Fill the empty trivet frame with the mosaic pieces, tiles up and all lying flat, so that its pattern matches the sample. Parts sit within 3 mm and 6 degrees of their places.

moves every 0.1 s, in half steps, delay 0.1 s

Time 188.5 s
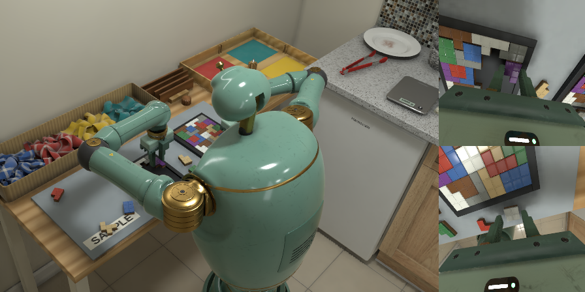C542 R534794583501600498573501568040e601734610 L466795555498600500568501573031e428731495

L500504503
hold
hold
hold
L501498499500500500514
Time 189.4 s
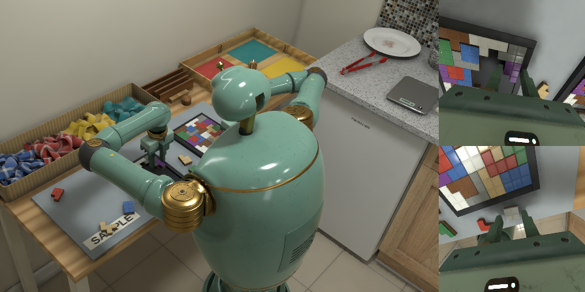C542 R534794583501600498573501568040e601734610 L467796555498600500568501573038e429732495

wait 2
L500494500
L500492500
L500486500
L500484497
L499484499
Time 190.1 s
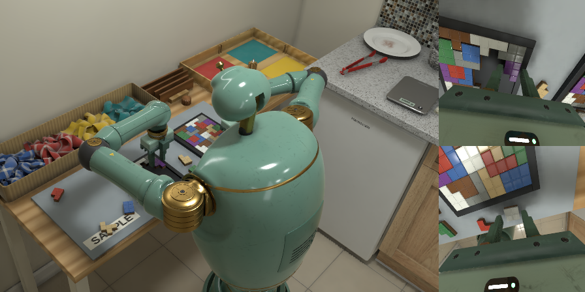C542 R534794583501600498573501568040e601734610 L467794555498600500568501573038e429731495

L500490500
L500494500
hold
hold
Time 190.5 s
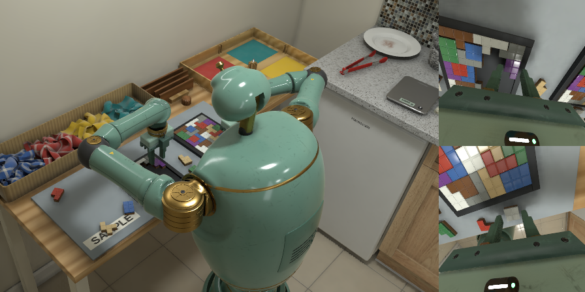C542 R534794583501600498573501568040e601734610 L466792555498600500568501573038e429729495

L488490492500504500503
L470480484500510500500e483498475
L450476475500518500500e474500459
L438480467500524500500
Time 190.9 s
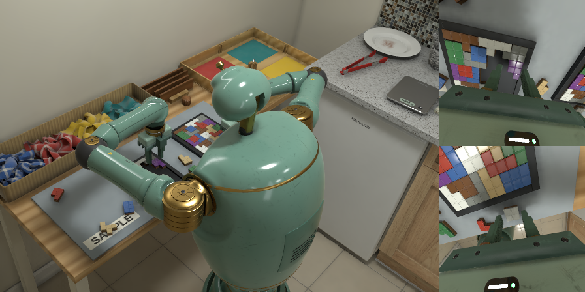C542 R534794584501600498573501568040e601733610 L463790554498600500570501571041e427729493

L424488460500528500500
L416492457500532500500
L413498454500532500500
L415500453499532501500
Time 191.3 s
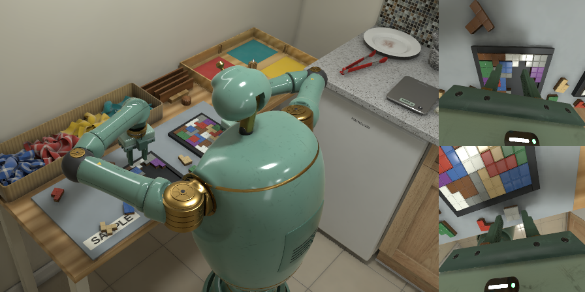C542 R534794583501600498573501568040e601733610 L448787546499600501583501556041e420730480

L415500450499532501500
L415496450500532500500
L413498451500532500500
L410500454499532501500
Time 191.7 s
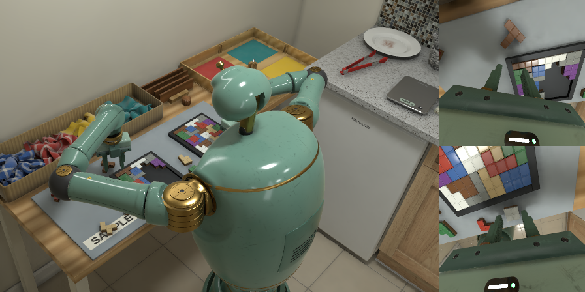C542 R534794583501600498573501568040e601733610 L427787535499600501595500532041e415733463

L410502454499532501500
L413500454501532501500
L413500454501532501500e498518459
L415500456499532501500
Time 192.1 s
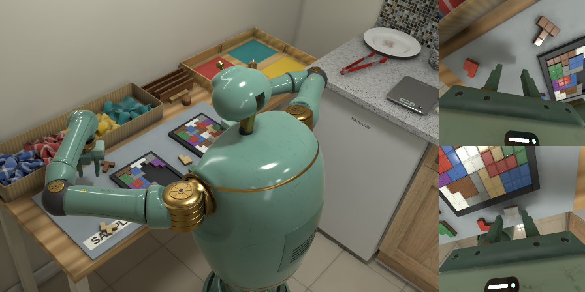C542 R534794583501600498573501568040e601733610 L411787527499600501599501512041e414735455

L422506457499530501500
L430510461500526500500
L445516469501520501500
L460520479500514503500
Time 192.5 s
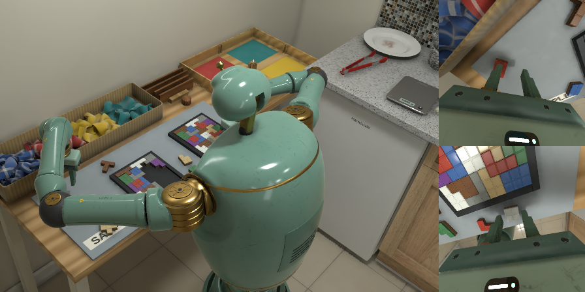C542 R534794583501600498573501568040e601733610 L394788518500600501600500490041e414738449

L479518489
L493514495500502500500
L501510499
L503506500
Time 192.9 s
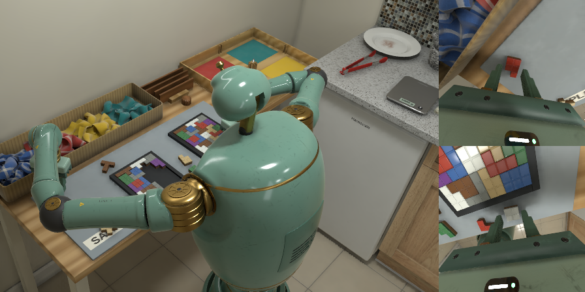C542 R534794583501600498573501568040e601733610 L388793515499600501599501484041e414740448

hold
hold
hold
L500504500
L500512500
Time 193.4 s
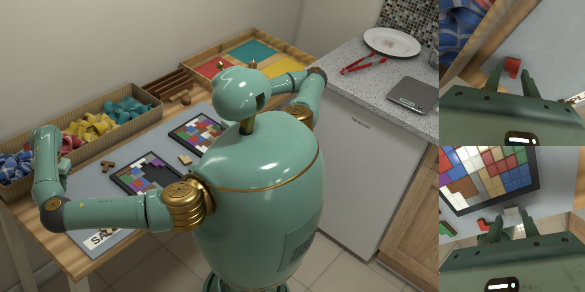C542 R534794583501600498573501568040e601733610 L388793515499600501599501484041e414741448

L501516499
L501514499
L501510499
L500506500
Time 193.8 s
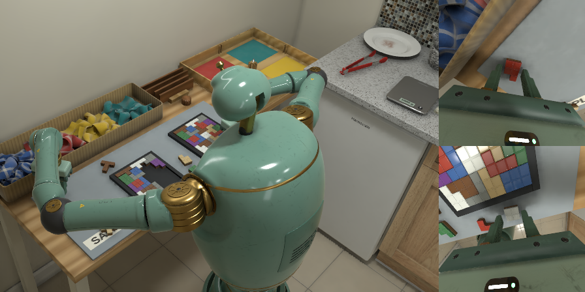C542 R534794583501600498573501568040e601733610 L388796515499600501599501484041e415742448

L500504500
hold
hold
L501498499
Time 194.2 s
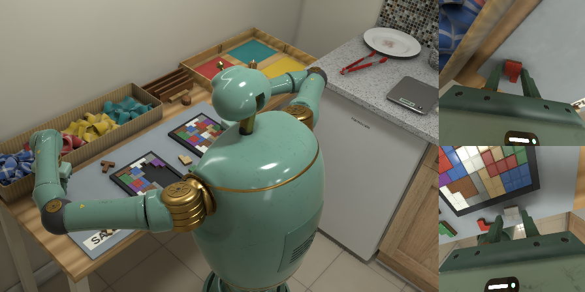C542 R534794583501600498573501568040e601733610 L388797515499600501599501484041e415743448

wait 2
L501498499500500500497
hold
L500500500500500500497
hold
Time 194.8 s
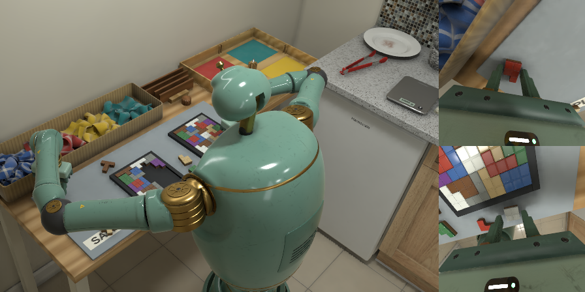C542 R534794583501600498573501568040e601733610 L388797515499600501599501484035e415742448

L501500501500500500497
L501498499
L501498499500500500497
hold
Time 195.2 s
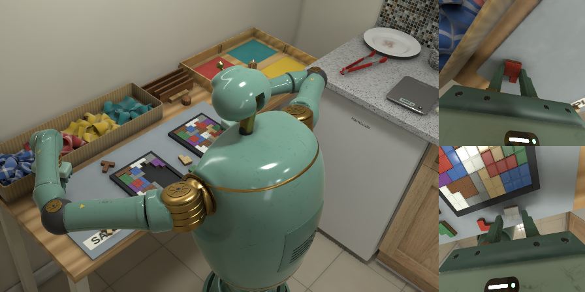C542 R534794583501600498573501568040e601733610 L388797515499600501599501484031e415742448

L500498500500500500497
L500498500500500500497
L500498500500500500497
L501500499501500501497
L501500499501500501497
L501498499500500500497
L500498500500500500497
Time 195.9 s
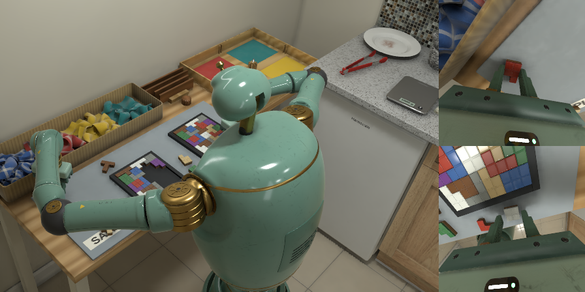C542 R534794583501600498573501568040e601733610 L388797515499600502599501484031e415743448

L500498500500500500497
L501500499500500500497
L501496499500500500497
L501488499500500500497
L500480500500500500497
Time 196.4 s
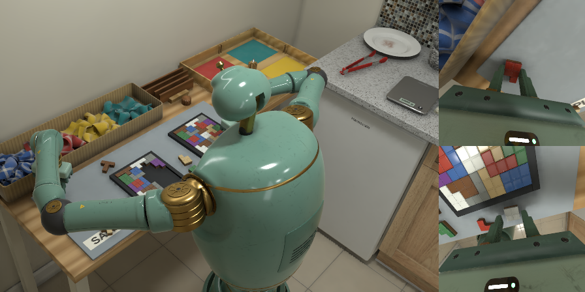C542 R534794583501600498573501568040e601733610 L388797515499600502599501484031e415742448

L499472499500500500497
L503470500500504500500
L512474505500510500497
L521478511500518500497
